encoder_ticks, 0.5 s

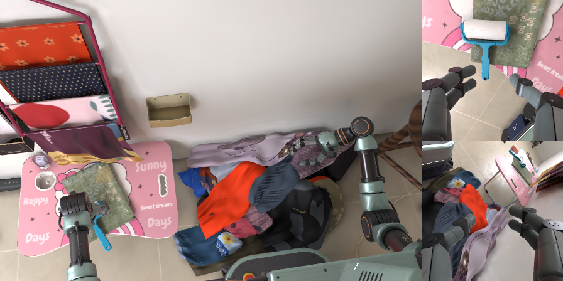R joints 25 8 84 65 -108 -42, 515 -103 474, -11 80 -59, 54 55 64, 48, tips 0 -34 146, 12 32 147, -12 32 147. L joints -9 75 82 74 -76 109, 403 629 424, 6 4 -100, 44 -90 -1, 49, tips 0 34 146, 12 -32 147, -12 -32 147. Torso joints 264. Camera 89 309 1694, 40 -8 -91, -14 -99 3
2334,2139,2999,2785,821,1572,48,0,-34,146,12,32,147,-12,32,147,1949,2899,2980,2890,1189,3285,49,0,34,146,12,-32,147,-12,-32,147,264

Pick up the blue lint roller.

2335,2140,3006,2788,818,1579,48,0,-33,146,12,32,147,-12,32,147,1943,2909,2984,2901,1192,3288,49,0,34,146,12,-33,147,-12,-33,147,212
